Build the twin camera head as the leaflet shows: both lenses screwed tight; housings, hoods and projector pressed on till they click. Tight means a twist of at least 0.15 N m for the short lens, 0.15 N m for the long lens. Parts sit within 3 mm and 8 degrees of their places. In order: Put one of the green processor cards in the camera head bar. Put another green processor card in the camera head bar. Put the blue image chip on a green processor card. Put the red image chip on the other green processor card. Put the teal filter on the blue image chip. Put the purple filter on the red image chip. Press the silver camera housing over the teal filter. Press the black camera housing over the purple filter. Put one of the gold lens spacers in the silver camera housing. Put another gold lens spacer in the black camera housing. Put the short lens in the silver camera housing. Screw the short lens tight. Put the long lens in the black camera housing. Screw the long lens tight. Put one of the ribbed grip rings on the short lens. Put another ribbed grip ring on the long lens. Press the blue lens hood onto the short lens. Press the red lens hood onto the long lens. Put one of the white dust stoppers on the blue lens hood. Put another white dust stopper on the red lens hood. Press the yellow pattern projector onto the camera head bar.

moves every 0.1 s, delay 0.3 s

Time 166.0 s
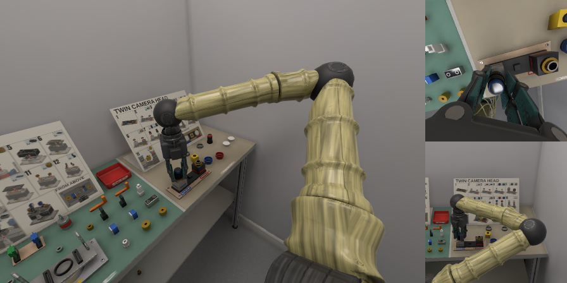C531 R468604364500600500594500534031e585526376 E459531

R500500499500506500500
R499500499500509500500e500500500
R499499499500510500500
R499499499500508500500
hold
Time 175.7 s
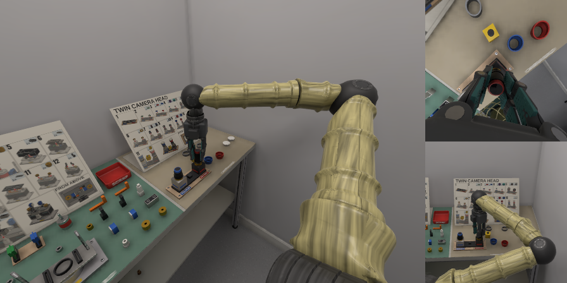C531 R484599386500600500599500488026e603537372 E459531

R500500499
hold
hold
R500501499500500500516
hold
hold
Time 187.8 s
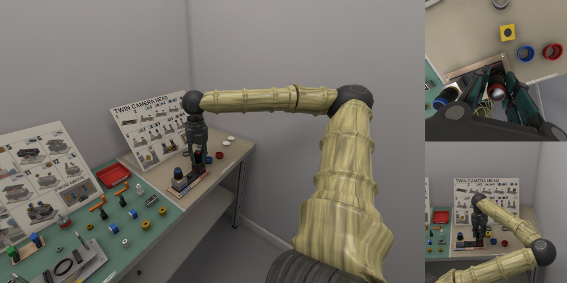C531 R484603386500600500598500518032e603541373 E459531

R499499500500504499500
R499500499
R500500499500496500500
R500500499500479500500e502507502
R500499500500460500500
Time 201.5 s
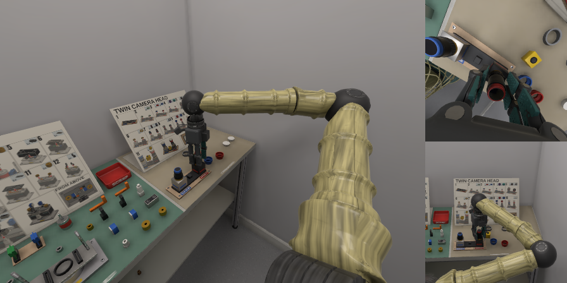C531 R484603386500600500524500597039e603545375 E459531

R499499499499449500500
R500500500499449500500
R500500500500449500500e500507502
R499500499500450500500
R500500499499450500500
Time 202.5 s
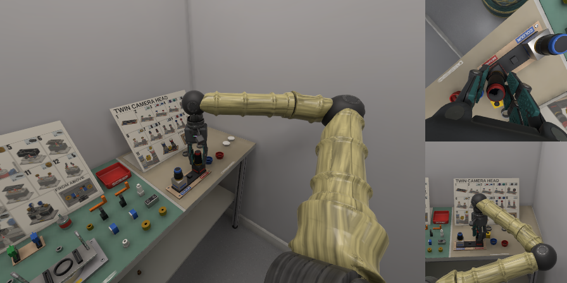C531 R484604386500600500400500492039e603549376 E459531

R499500499500453500500
R500499499500470500500
hold
R499500500500499500500
hold
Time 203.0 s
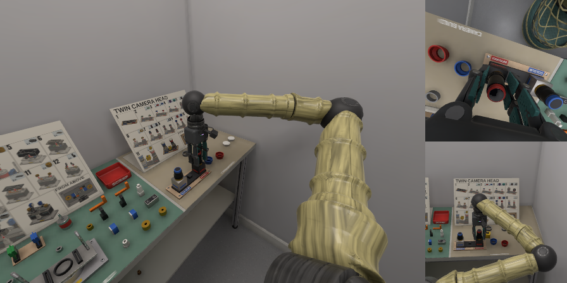C531 R484604386500600500447500415039e603552377 E459531

R500499500500500500490
R500499500
hold
hold
R499500499500504500500
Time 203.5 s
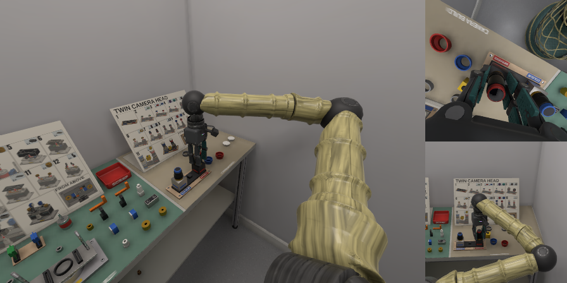C531 R485604386500600500456500410031e603552377 E459531

R499500499501522500500
R500500500501541500500e500501500
R500500500501550500500
R500500500500551500500
R500500500500551500500
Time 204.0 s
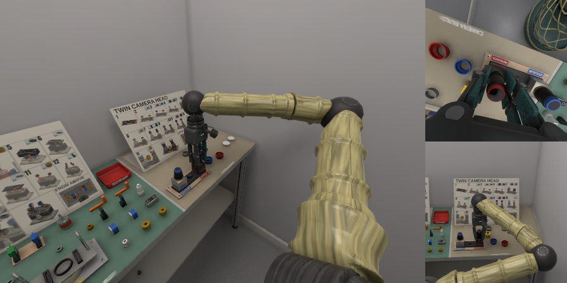C531 R484604386500600500437500422031e603551377 E459531

R500500499501552500500
R500500499501552499500e499498500
R500500500500551499500
R500500500500551500500
R500500499501552500500
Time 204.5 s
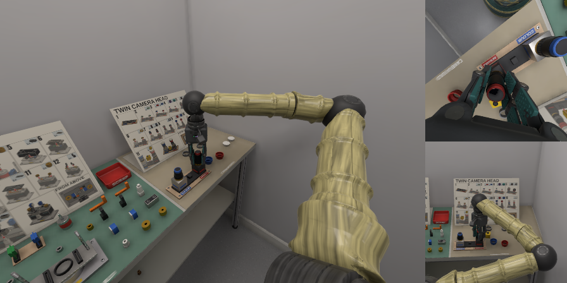C531 R484604386499600500400499507031e604550376 E459531

R499500499501552499500e498496500
R499500500500551499500
R500500500500551500500
R500500500501552500500
R500500500501552500500e499494498
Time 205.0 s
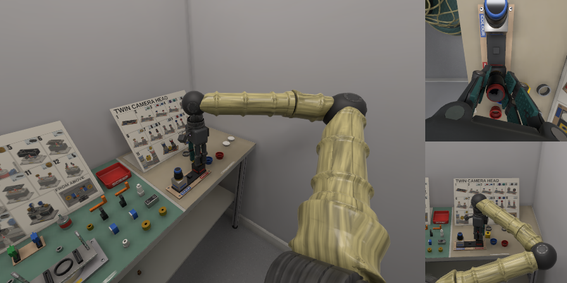C531 R484604386500600500449500586031e603548376 E459531

R499500500501551500500
R500500500500551500500e499497499
R500500500500552500500
R500500500501552499500e499495499
R500500500501551499500
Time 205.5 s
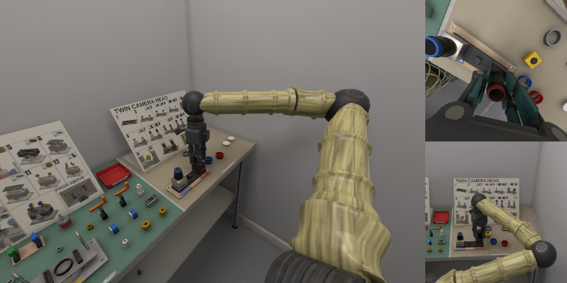C531 R484604386500600500541500591031e603544374 E459531

R500500500501551500500
R500500500501549500500e500494498
R500500500500538500500
R499500500500524500508
R500500500500511500500
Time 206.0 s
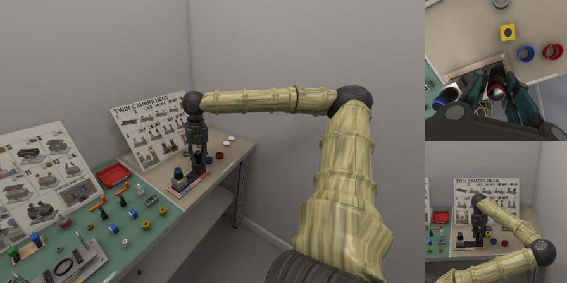C531 R484604386500600500598500518031e603542374 E459531

hold
hold
R499499499500496499500
R499499499500479500500
R499499499500460500500e502507502
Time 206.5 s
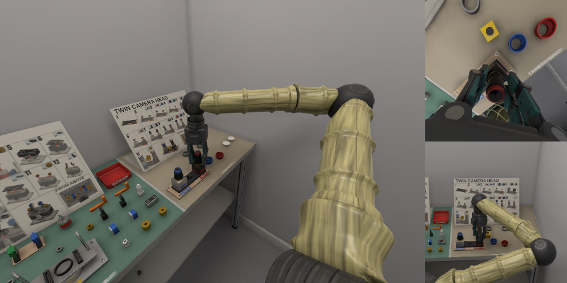C531 R484604386500600499599500488039e603541373 E459531

R500500499500451500500
R500500500500449500500
R500499499500449500500e501507502
R500499499500449500500
R500500500499449500500
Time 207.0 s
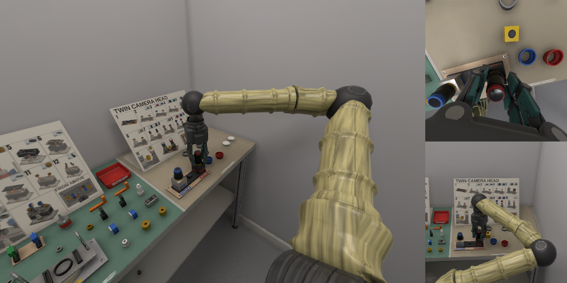C531 R484604386500600500589500545039e603542374 E459531

R499500500499449500500e500506502
R499500499500450500500
R500500500500450500500
R500500500500449500500
R500500499499449500500e501506502
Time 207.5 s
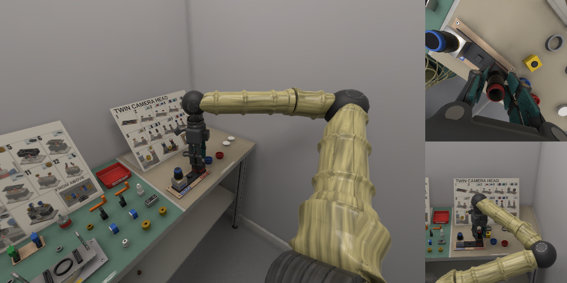C531 R484604386500600500515500599039e603545375 E459531

R500500499499449500500
R500500500500449500500
R499499499500450500500e500506502
R499499499500450500500
R500500500499449500500
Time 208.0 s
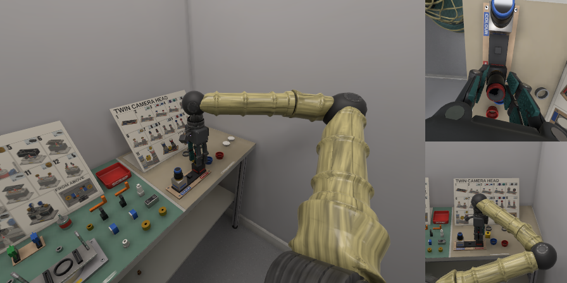C531 R484604386500600500428500570039e603548375 E459531

R500500500499449500500
R500500499499449500500
R500500499500450501500e501506501
R500499499500450501500
R500499500500449500500
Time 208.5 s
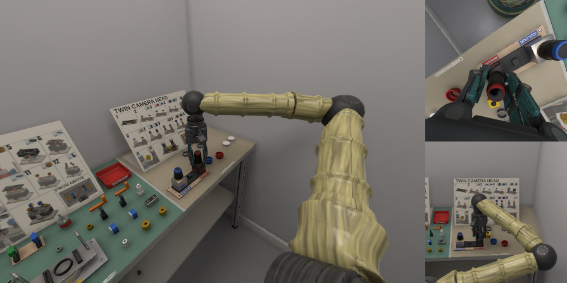C531 R484604386500600500400500492039e603549376 E459531

R499500500500452500500
R499500499499470500500e498505502
R500500499500490500490
R500500500500499500500
hold
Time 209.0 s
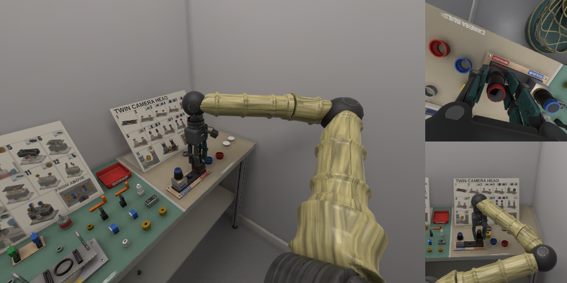C531 R484604386500600500452500412039e604551377 E459531

hold
R499499499500504500500
R499499499500521500500
R500499499500539500500
R500499499501549500500
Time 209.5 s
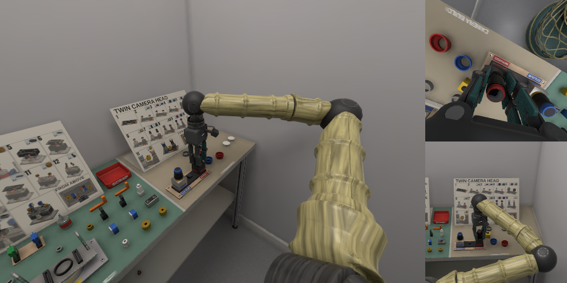C531 R485604386500600500455500411032e603553377 E459531

R499499500501551500500
R499499500500550500500e499498500
R500499500500550500500
R500499499500551500500
R500499499501551499500
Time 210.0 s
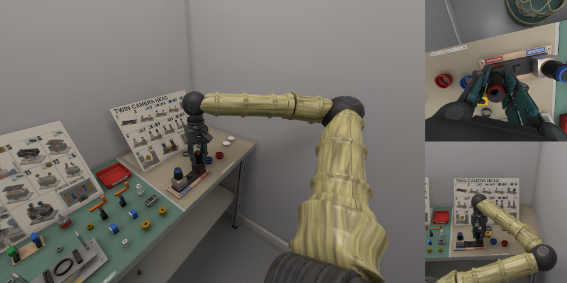C531 R484604386499600500405500467032e603550376 E459531

R500499500501550499500e498498500
R500499500500550500500
R500500500500550500500
R499499499501550499500
R499499499501551499500e499495499
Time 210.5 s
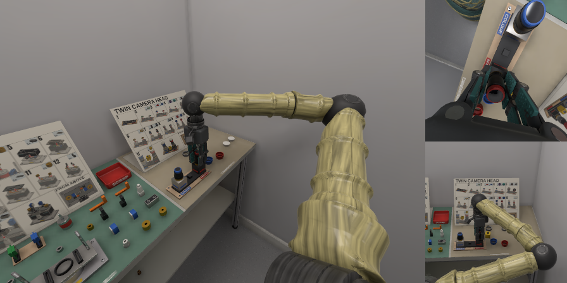C531 R484604386500600500413500549032e603549376 E459531

R500500500501551500500
R500500500501551500500
R499499500501552500500e499495499
R499499500500551500500
R500499500500548500500
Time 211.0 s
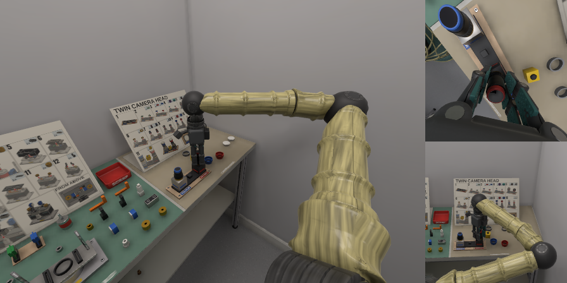C531 R484604386500600500489500599032e603546375 E459531

R500499499501545500500e500495498
R500499499501542499500
R500499500501538500500
R500499500500535500500e500497499
R500500499500532500500
